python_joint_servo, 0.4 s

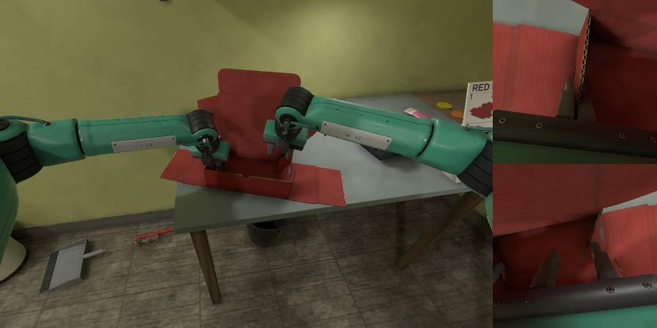R joints 87 25 -88 93 -111 80 -101, 672 -49 88, 36 7 -93, -13 -98 -12, 45. L joints 87 36 -98 96 -111 69 -121, 677 152 17, 36 -4 -93, -12 -99 0, 4. Torso joints 533. Base. Head 5 43. Camera 134 7 530, 73 6 -68, 8 -100 0
right.servo_j([1.519, 0.432, -1.529, 1.628, -1.940, 1.395, -1.770])
right.gripper.move(0.045)
left.servo_j([1.525, 0.626, -1.715, 1.674, -1.942, 1.199, -2.116])
left.gripper.move(0.004)
torso.move(0.533)
base.move(0.000, 0.000, 0.000)
head.move(0.083, 0.745)

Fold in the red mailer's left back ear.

right.servo_j([1.547, 0.586, -1.473, 1.660, -1.721, 1.502, -1.931])
right.gripper.move(0.050)
left.servo_j([1.507, 0.619, -1.724, 1.661, -1.954, 1.179, -2.115])
left.gripper.move(0.006)
torso.move(0.532)
